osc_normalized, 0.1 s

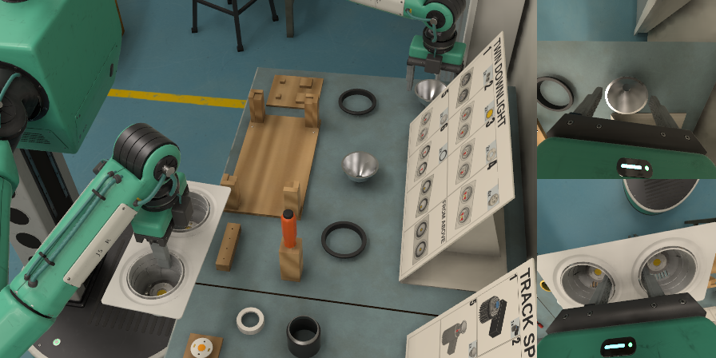R 403 -353 993, -1 -1 -100, 6 100 -1, 55. L 807 250 851, 0 0 -100, 99 -17 0, 87. Base. Camera 738 -957 1868, -18 65 -74, 98 19 -6

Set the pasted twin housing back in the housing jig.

[0.029, 0.105, 0.001, 0.000, 0.000, 0.000, 0.19, -0.002, -0.001, 0.002, 0.000, 0.000, 0.000, -0.57, 0.000, 0.000, 0.000]
